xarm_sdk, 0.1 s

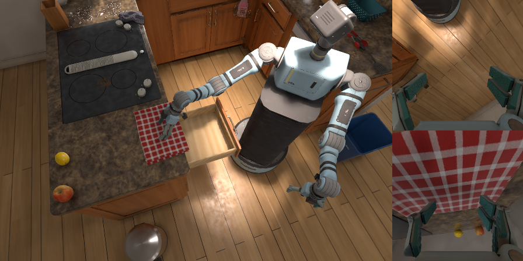R 561 -543 972, 44 -33 -83, 74 66 12, 90. L 551 212 918, 0 0 -100, 0 100 0, 120. Camera 923 -159 1970, -39 -20 -90, -45 89 0
right.set_servo_cartesian([560.9, -543.4, 972.4, 171.6, 32.5, 127.4])
right.set_gripper_position(636)
left.set_servo_cartesian([551.4, 212.1, 917.5, -180.0, -0.1, 179.9])
left.set_gripper_position(850)

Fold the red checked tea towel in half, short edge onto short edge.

right.set_servo_cartesian([528.1, -582.7, 973.1, 169.3, 33.3, 126.7])
left.set_servo_cartesian([551.9, 212.0, 917.2, -180.0, 0.0, 179.9])
